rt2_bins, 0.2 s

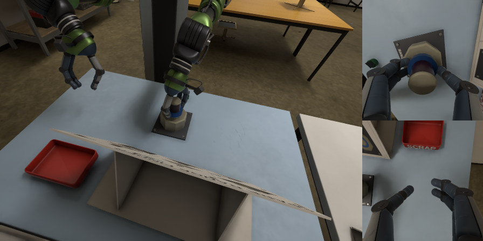R 453 -311 962, 37 -9 -92, -23 -97 0, 35, tips 0 -27 145, 12 25 147, -12 25 147. L 522 -34 895, 0 0 -100, 74 -67 0, 51, tips 0 35 145, 12 -33 146, -12 -33 147. Base. Camera 937 -125 1316, -64 18 -75, 18 98 9

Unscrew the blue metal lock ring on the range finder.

0 128 128 128 128 128 128 184 128 128 128 128 128 128 128 128 128 128 128 128 128 128 128 183 128 132 129 128 126 129 128 125 129 128 128 128
